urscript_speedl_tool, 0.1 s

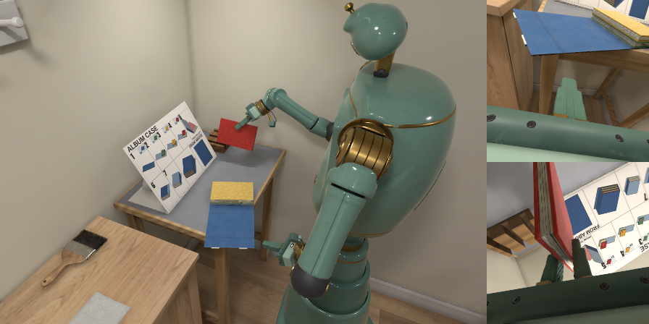R -11 708 1243, -75 66 -5, -26 -37 -89, 14. L 96 916 760, -82 31 49, 51 -1 86, 0. Base. Camera 1733, 1 59 81, 100 -1 0

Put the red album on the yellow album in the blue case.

speedl(in_tool([0.127, 0.187, 0.038, -0.59, 0.12, 0.25]), a=5) # right
rq_move(254) # right
speedl(in_tool([0.000, 0.000, 0.000, 0.00, 0.00, 0.00]), a=5) # left
rq_move(255) # left
set_base([0.000, 0.000, 0.00])
